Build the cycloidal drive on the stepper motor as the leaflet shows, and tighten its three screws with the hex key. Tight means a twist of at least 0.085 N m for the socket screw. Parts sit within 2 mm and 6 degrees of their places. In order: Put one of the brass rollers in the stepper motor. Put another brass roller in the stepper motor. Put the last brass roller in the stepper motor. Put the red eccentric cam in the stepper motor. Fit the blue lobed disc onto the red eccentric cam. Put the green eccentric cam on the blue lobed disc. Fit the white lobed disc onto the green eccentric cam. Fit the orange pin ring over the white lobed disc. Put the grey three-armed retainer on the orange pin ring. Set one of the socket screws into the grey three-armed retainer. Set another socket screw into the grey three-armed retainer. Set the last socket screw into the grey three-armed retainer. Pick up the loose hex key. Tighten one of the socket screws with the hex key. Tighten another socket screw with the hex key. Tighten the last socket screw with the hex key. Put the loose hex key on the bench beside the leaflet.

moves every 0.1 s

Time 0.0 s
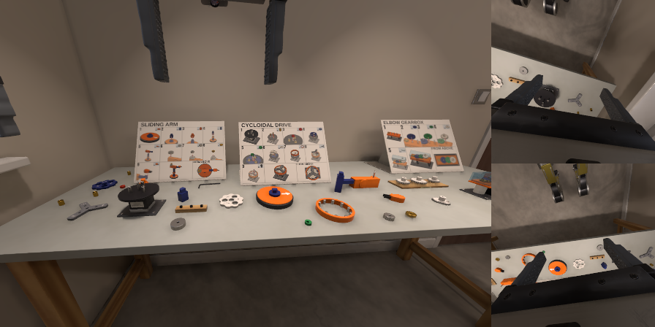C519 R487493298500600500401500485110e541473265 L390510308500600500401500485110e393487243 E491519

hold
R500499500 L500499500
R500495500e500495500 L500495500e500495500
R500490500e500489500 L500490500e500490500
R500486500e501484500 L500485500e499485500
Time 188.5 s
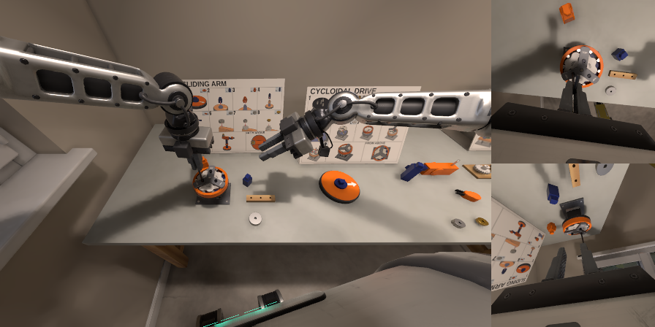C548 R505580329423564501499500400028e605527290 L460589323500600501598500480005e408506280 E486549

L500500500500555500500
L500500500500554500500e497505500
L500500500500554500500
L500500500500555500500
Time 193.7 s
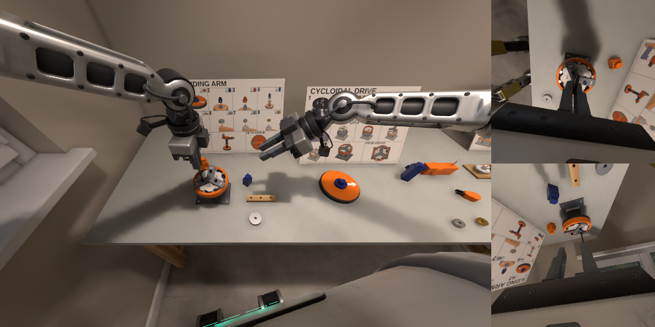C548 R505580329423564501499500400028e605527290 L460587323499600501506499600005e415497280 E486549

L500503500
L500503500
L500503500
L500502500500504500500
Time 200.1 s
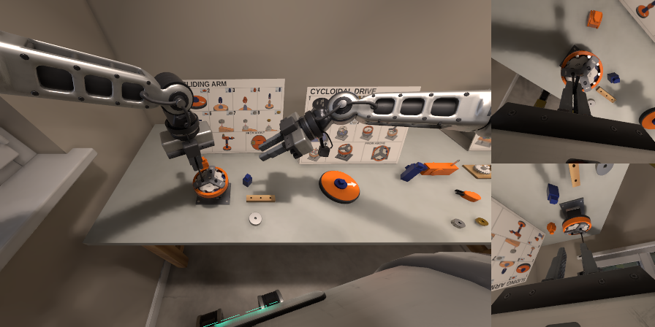C548 R505580329423564501499500400028e605527291 L460589323500600502591500542005e410503280 E486549

L500503500500522500500
L500501500500542500500
L500501500500551500500
L500501500500553500500
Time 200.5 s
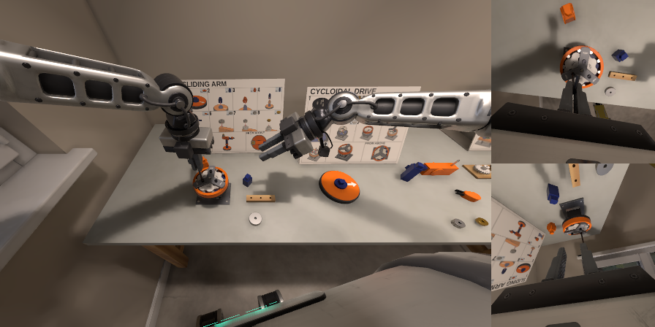C548 R505580329423564501499500400028e605527291 L460589323500600502600500492005e408506281 E486549

L500501500500554500500
L500500500499553500500e496507500
L500501500499553500500
L500501500500553499500
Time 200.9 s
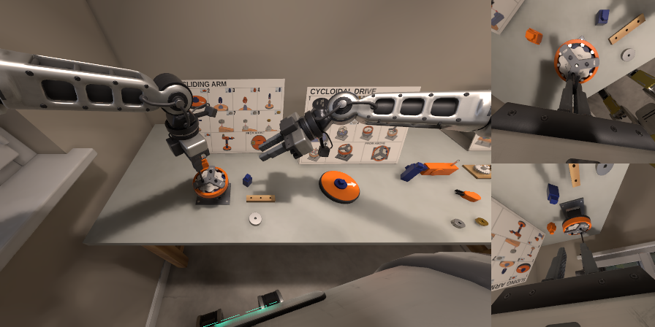C548 R505581329423564501499500400028e605527291 L460589323501600500555500416005e406510281 E486549

L500501500500553499500
L500501500500553500500e498505500
L500501500500553500500
L500500500500553500500
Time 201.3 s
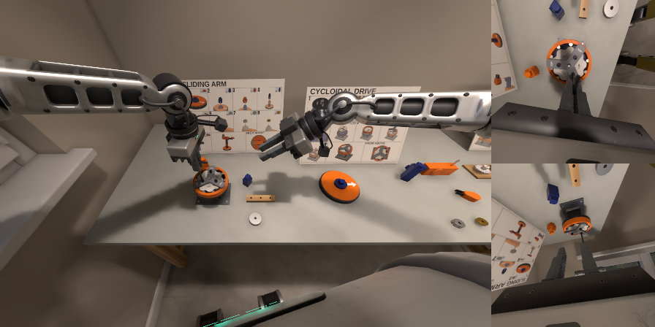C548 R505581329423564501499500400028e605527291 L460589323501600500488500401005e405513281 E486549

L500500500500553500500
L500501500500553500500
L500501500499553500500e501504501
L500501500499553500500
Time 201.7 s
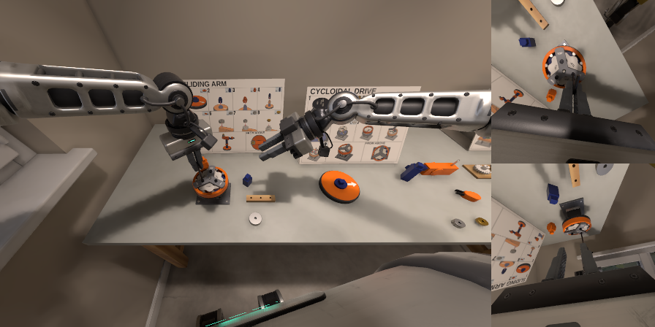C548 R505580329423564501499500400028e605527291 L460589324501600499415500448005e405515281 E486549

L500501500500553500500
L500500500500550500500
L500500500500532500500
hold
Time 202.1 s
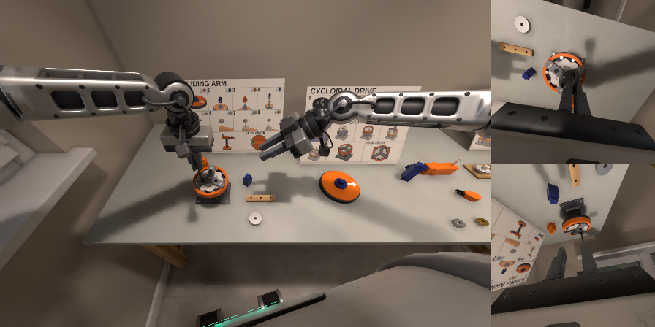C548 R505580329423564501499500400028e605527290 L460589323500600498400500502005e404517281 E486549

hold
hold
L500500500500491500500
L500500500500483500500
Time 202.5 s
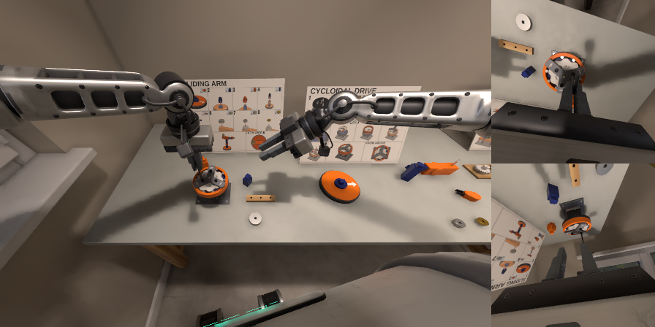C548 R505580329423564501499500400028e605527290 L460589323500600498400500493005e404517281 E486549

L500497500500486500500
L500493501500490500500
L501493502500483500500e502492500
L502496502500472500500
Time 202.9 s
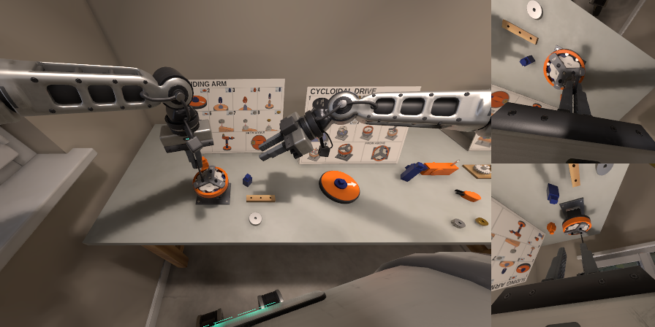C548 R505580329423564501499500400028e606527290 L460587324500600498403500474005e405516281 E486549

L502497503501461501500
L502498504501453501500
L502497504500449501500
L503497504500448501500e506492501
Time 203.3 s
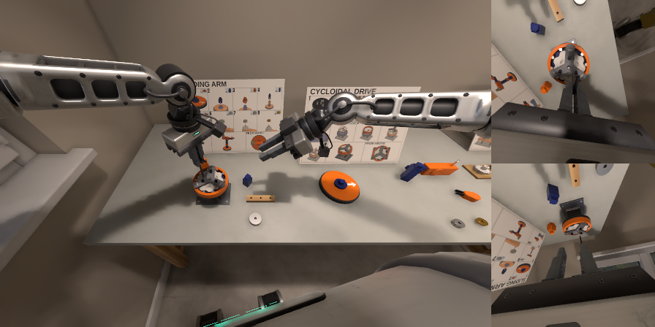C548 R505581329423564501499500400028e605527291 L461586326500600499449499414005e407514282 E486549

L503496504501448500500e507490501
L502496504501449500500
L502497504500449500500
L503497505500448501500
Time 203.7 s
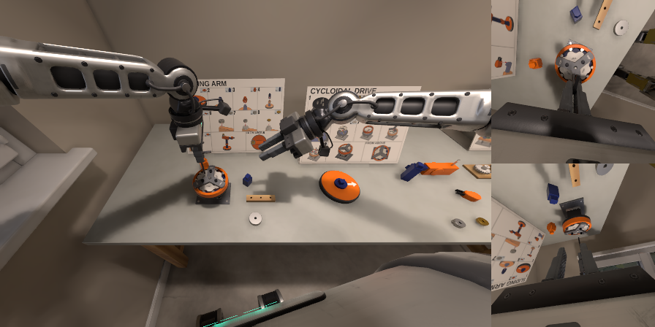C548 R505580329423564501499500400028e606527290 L462584327500600499524499403005e409510282 E486549

L503497504501448501500
L503497504501448500500e507489500
L503497504501448500500
L502496504501449500500
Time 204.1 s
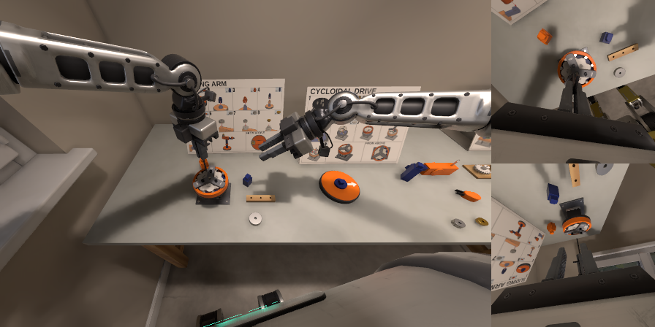C548 R505580329423564501499500400028e605527290 L463583329499600500586501448005e413506283 E486549

L502496504501449500500
L502497504500448500500
L502497504500448500500
L503497504501449500500
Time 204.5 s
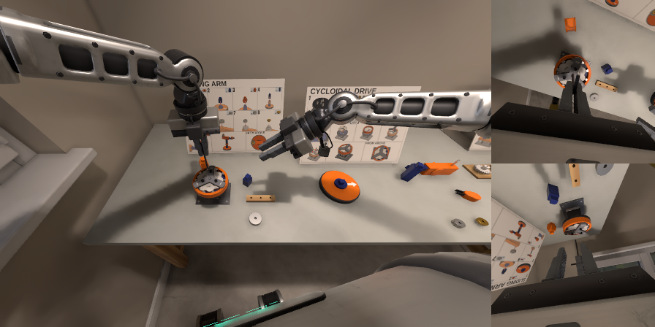C548 R505580329423564501499500400028e605527290 L464582331499600500599500514005e416503283 E486549

L503497504501450500500
L503497504501453500500e511489499
L502498503500463500500
L501498502500475500500
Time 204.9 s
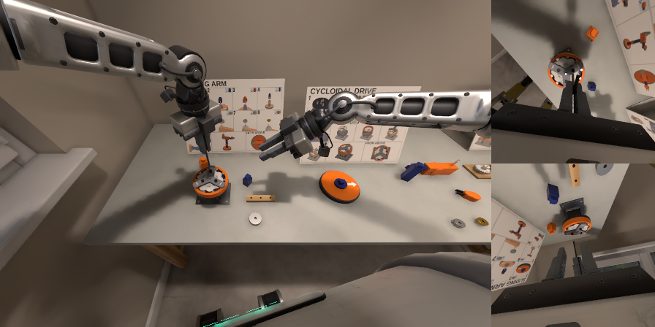C548 R505580329423564501499500400028e605527290 L465581332499600501565500576005e420499283 E486549

L500499501500487500500
hold
hold
hold
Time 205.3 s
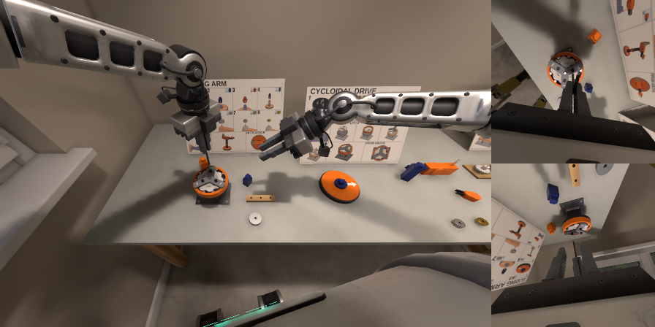C548 R505580329423564501499500400028e605527290 L465580333499600501560500580005e421499283 E486549

L500505499500499500500
L500510499
L500514500500498500500
L500514500
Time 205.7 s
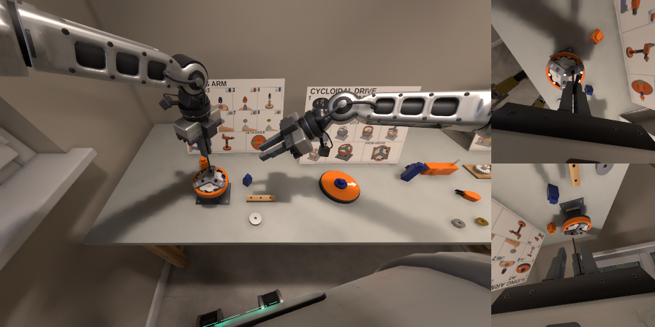C548 R505580329423564501499500400028e605527290 L465585332499600501558500582005e421500283 E486549

L500510500500499501500
L500505499
L500503500501499500500
L500503500
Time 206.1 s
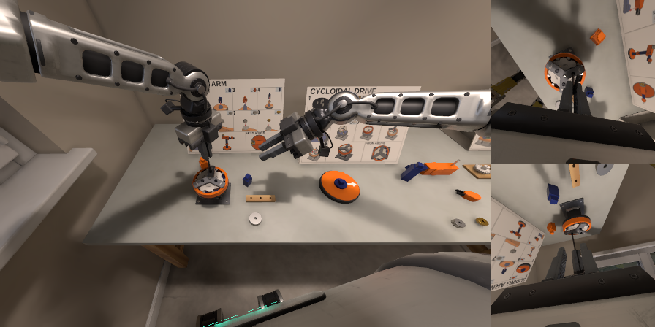C548 R505580329423564501499500400028e605527290 L465587332498600502557500582005e421502284 E486549

L499503500500500500500
hold
L500502500
L500502500
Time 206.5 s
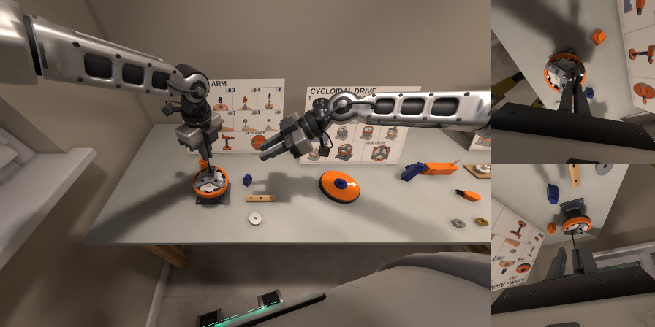C548 R505580329423564501499500400028e605527290 L465588332498600501557500582005e421502284 E486549

L500502500
hold
hold
L500501500500524500500
L500501500500548500500
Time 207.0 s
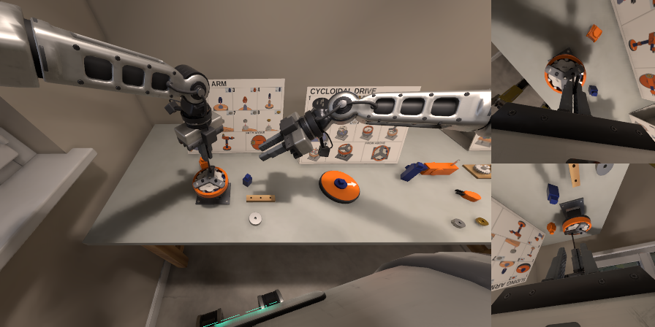C548 R505580329423564501499500400028e605527291 L465589332498600502575500566005e421503284 E486549

L500501500500556500500
L500501500500557500500
L500501500500557500500
L500501500500557499500e493507500
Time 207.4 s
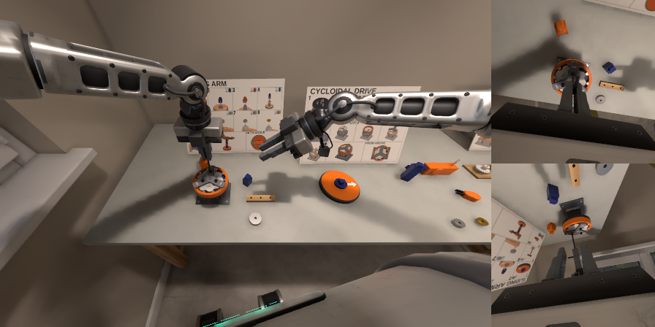C548 R505580329423564501499500400028e605527291 L465589332500600502599500487005e417507285 E486549

L500501500500557499500
L500501500500556500500
L500501500500556500500
L500501500500557500500
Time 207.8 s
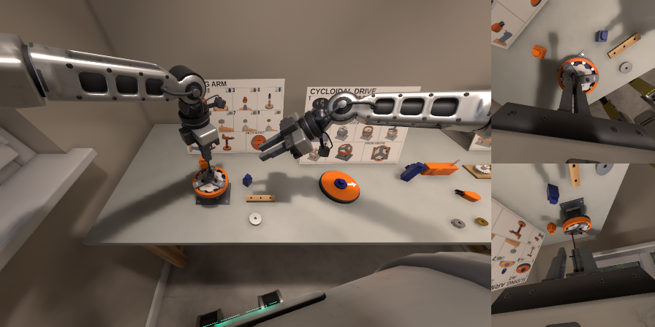C548 R505581329423564501499500400028e605527290 L465589332501600502564500423005e414511285 E486549

L500501500500557500500
L500501500499557500500
L500501500499557500500
L500501500500557499500e499506501
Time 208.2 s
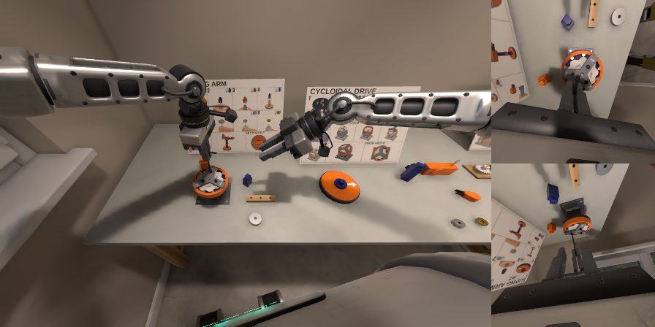C548 R505581329423564501499500400028e605527291 L465589332502600500472500404005e413515285 E486549

L500501500500557499500
L500501500500557500500
L500501500499556500500
L500501500499556500500
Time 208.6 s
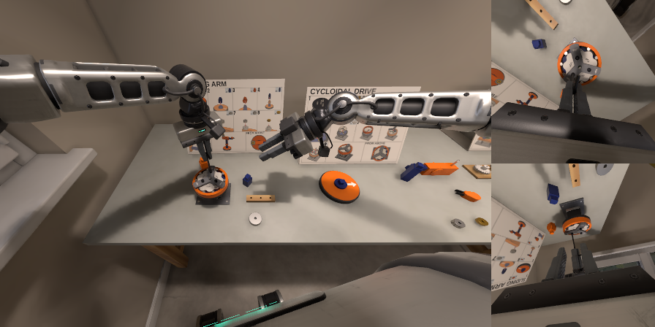C548 R505581329423564501499500400028e605527291 L465589333501600498409500458005e413518285 E486549

L500501500500557500500
L501501500500557500500e502503501
L501501500500557500500
L500501500500553500500
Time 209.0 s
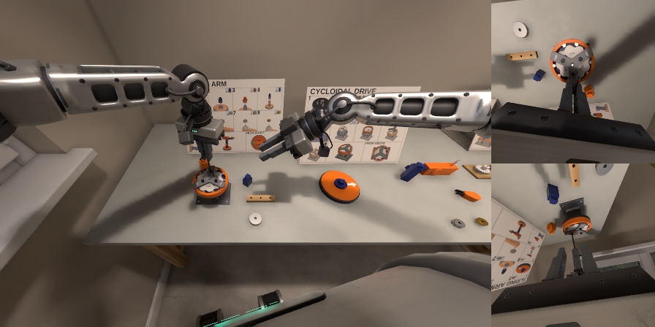C548 R505581329423564501499500400028e605527291 L465589333499600498409500540005e413520286 E486549

L500500500500533500500
L500499500500512500500
L500497500
L500495500500496500500
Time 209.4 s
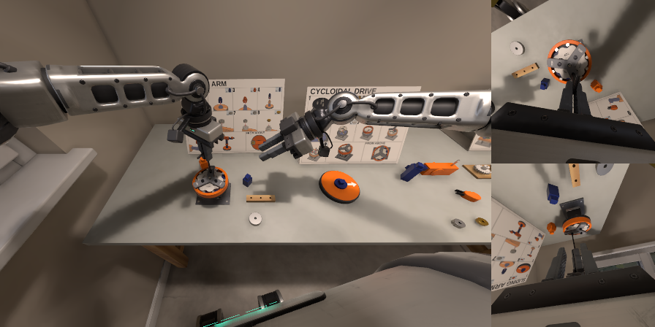C548 R505581329423564501499500400028e605527290 L465588333499600498418500557005e413520286 E486549

L500495500500477500500
L500498500500457500500
L500500500500448500500e500494499
L499500500500446500500
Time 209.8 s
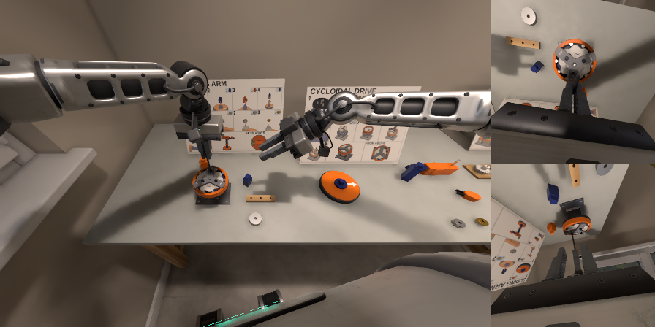C548 R505580329423564501499500400028e605527290 L465587333500600498400500508005e413518286 E486549

L500500500500446500500
L500500500500446500500
L500500500500446500500
L500500500500446500500e500493499
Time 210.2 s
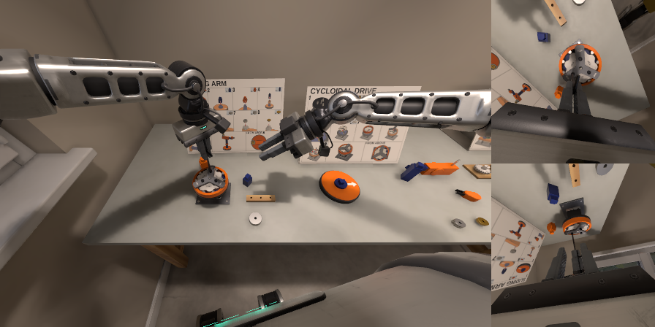C548 R505580329423564501499500400028e605527290 L465587333501600499433500425005e413516285 E486549

L500500500500446500500
L500500499500446500500
L500500500500446500500
L500500500500446500500e502491499
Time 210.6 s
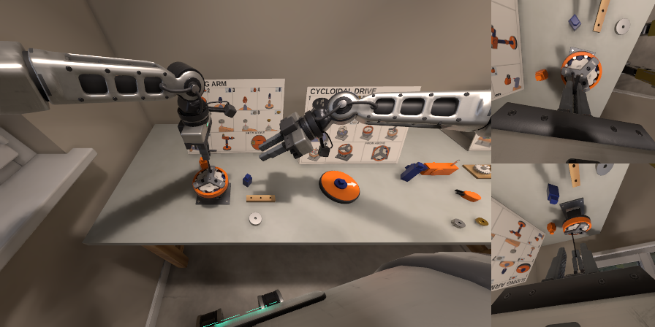C548 R505580329423564501499500400028e606527290 L465588333502600500509500400005e413514285 E486549

L500500500500446500500
L500499500500446500500
L500500500500446500500
L500500500500446500500
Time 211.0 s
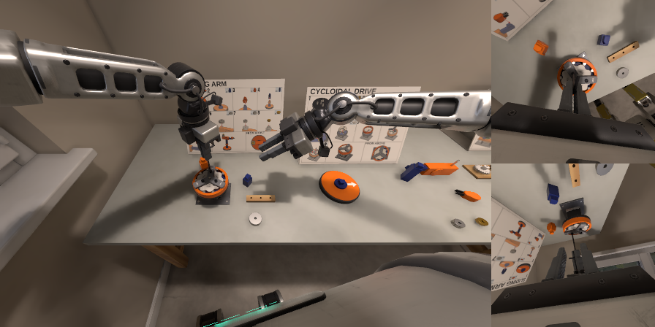C548 R505581329423564501499500400028e605527290 L465588332502600502579500438005e414510284 E486549

L500500499500446500500e507489500
L501500499500446500500
L501499500500446500500
L500500500500446500500
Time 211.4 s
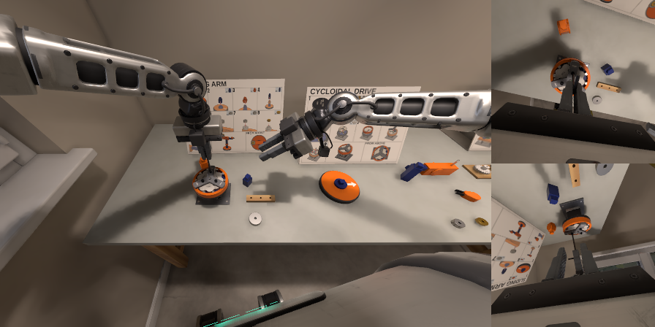C548 R505581329423564501499500400028e605527291 L465587332500600502599500515005e417506284 E486549

L500500500500446500500
L500500500500446500500
L500499501500446500500e512488499
L500500500500446500500
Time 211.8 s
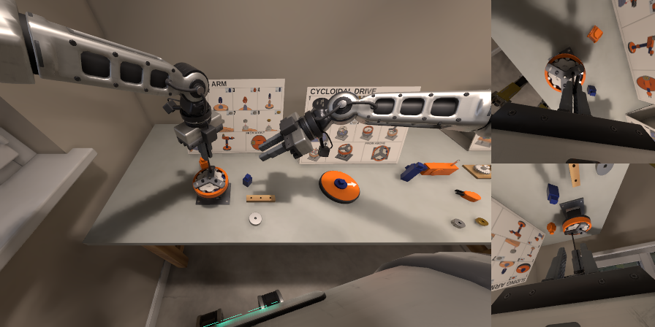C548 R505581329423564501499500400028e605527291 L465588332499600502565499576005e421502284 E486549

L500500500499446500500e507496500
L500500500499450500500e502501501
L500500500500469500500
L500500500500489500500
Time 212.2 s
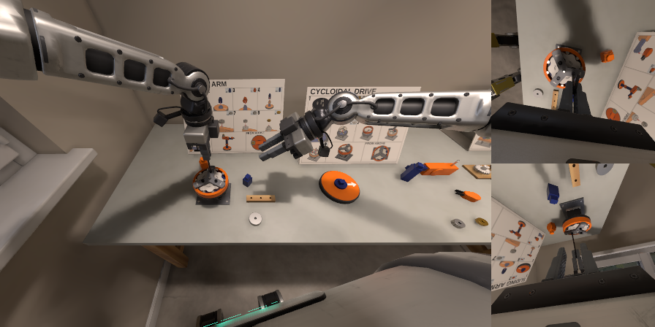C548 R505581329423564501499500400028e605527290 L465588332498600500502500600005e423501284 E486549

hold
hold
hold
L500501501
L500502501
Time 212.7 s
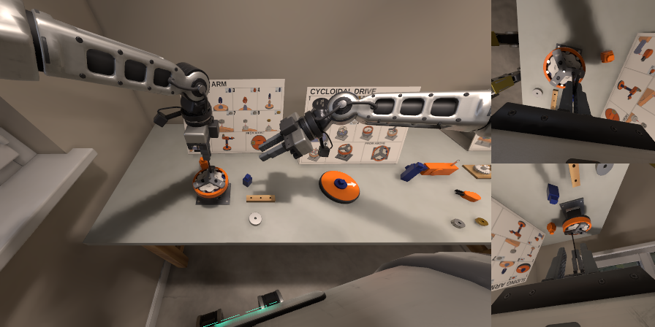C548 R505581329423564501499500400028e605527291 L465588333498600500502500600005e423501284 E486549

L500502500
L500502500
L500503500500504500500
L500503500500523500500
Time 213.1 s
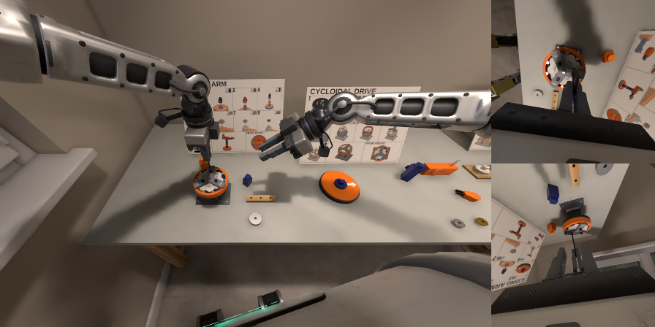C548 R505581329423564501499500400028e605527291 L465589333498600500509500600005e423502285 E486549

L500501500500542500500
L500501499500551500500
L500501499500554500500
L500501500500554499500
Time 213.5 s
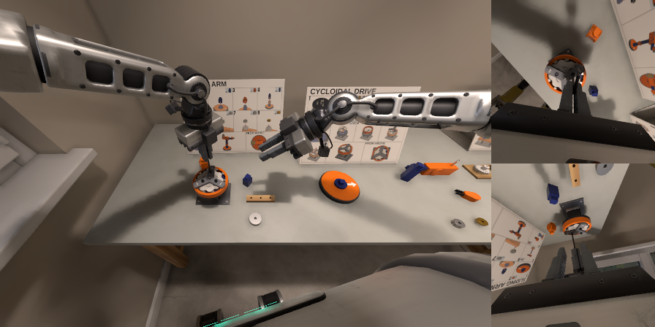C548 R505581329423564501499500400028e605527291 L465589332498600502576500565005e420505285 E486549

L500501500500554499500
L500501500500554500500
L500501500500553500500
L500501500500553500500
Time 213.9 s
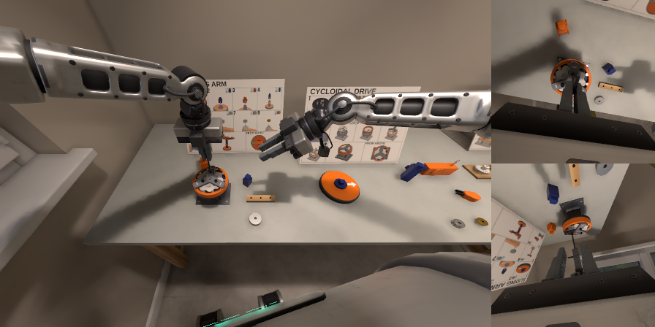C548 R505581329423564501499500400028e605527291 L465589332500600502600500491005e416509285 E486549

L500501500500554500500
L500501500500554500500
L500501500500554499500e496506500
L500501500499554499500
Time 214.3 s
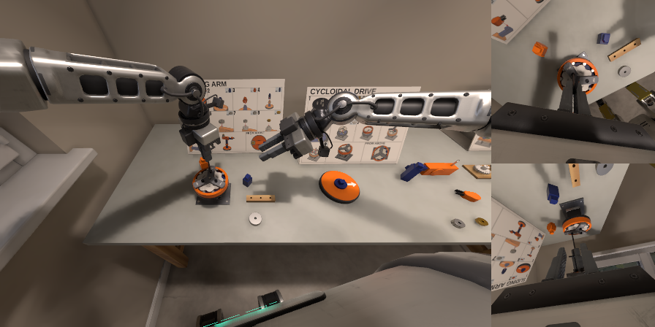C548 R505581329423564501499500400028e605527291 L465589333502600501561500421005e414512285 E486549

L500501500500553500500
L500501500500553500500
L500501500500554500500
L500501500500554500500
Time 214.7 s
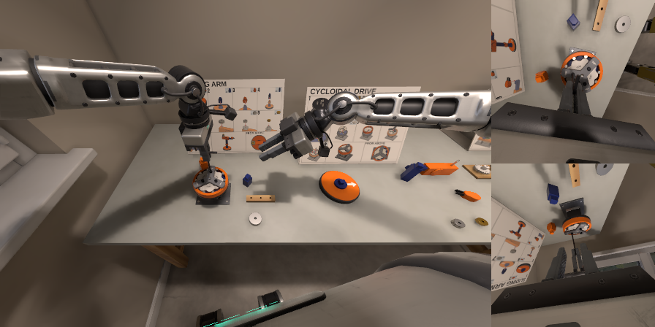C548 R505581329423564501499500400028e605527291 L465589333502600500485500401005e413516285 E486549

L500501500500554500500
L500501500500554500500
L500501500500554500500e501504501
L500501500499553500500
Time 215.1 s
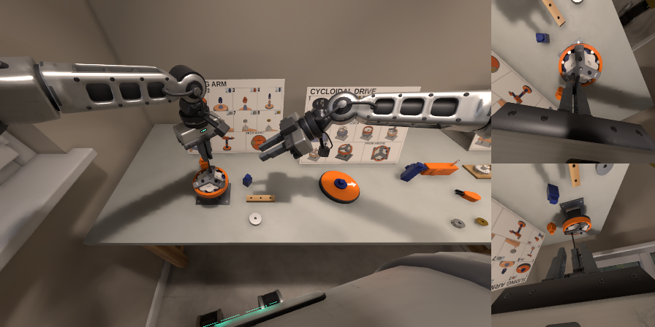C548 R505581329423564501499500400028e605527291 L465589333501600499418500443005e413518285 E486549

L500501500499553500500
L500501500500554500500
L500501500500554500500
L500501500500554500500e502501501
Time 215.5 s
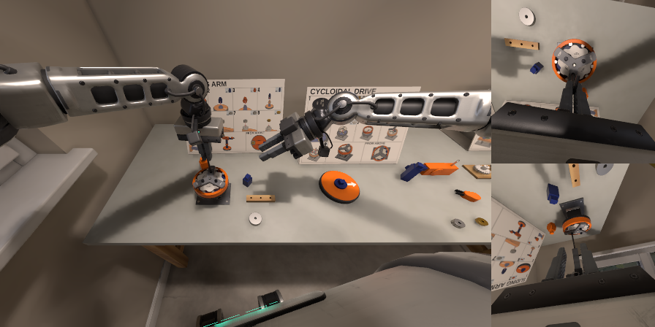C548 R505581329423564501499500400028e605527291 L465589333500600498402500520005e413521286 E486549

L500501500500550500500
L500500500500531500500
L500498500500511500500
L500497500
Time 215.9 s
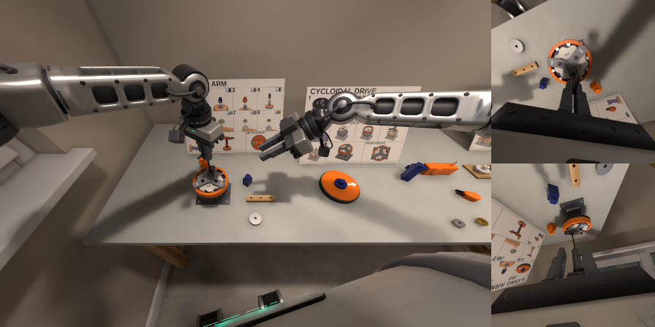C548 R505580329423564501499500400028e605527290 L465589333499600498417500555005e413521286 E486549

L500495500500496500500
L500495500500477500500
L500498500500457500500
L500500500500448500500
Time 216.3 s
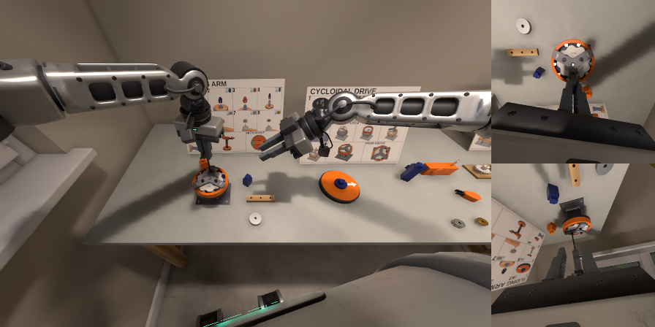C548 R505580329423564501499500400028e605527290 L465588333500600498401500514005e413520286 E486549

L500500500500447500500
L500500500500446500500e500493499
L500500500500446500500
L500500500500446500500
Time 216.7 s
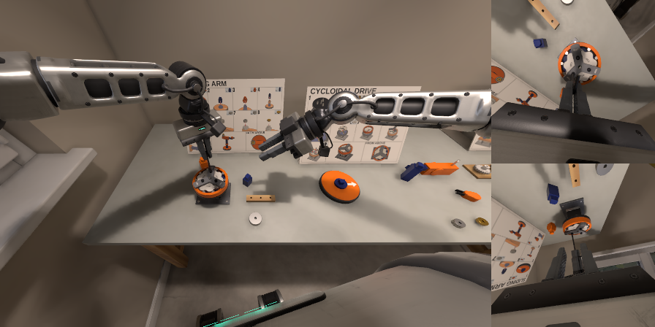C548 R505580329423564501499500400028e605527290 L465587333501600498421500438005e413517285 E486549

L500500500500446500500
L500500500500446500500
L500500500500446500500
L500500500500446500500e501492499
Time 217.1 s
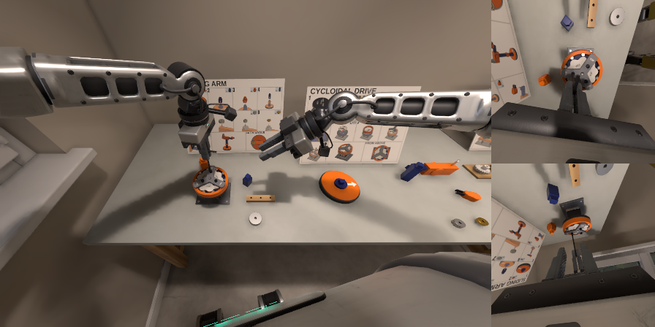C548 R505580329423564501499500400028e605527290 L465588333502600500491500400005e413516285 E486549

L500500500500446500500
L500500499500446500500
L500500499500446500500
L500499500500446500500e504489499
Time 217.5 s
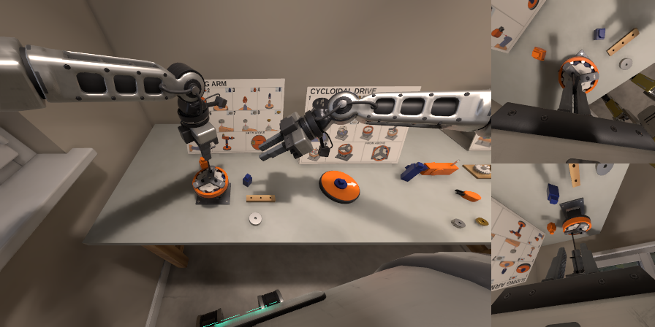C548 R505580329423564501499500400028e606527290 L465588332502600501567500425005e413512285 E486549

L500499500500446500500
L500500500500446500500
L500501500500446500500
L500500500500446500500
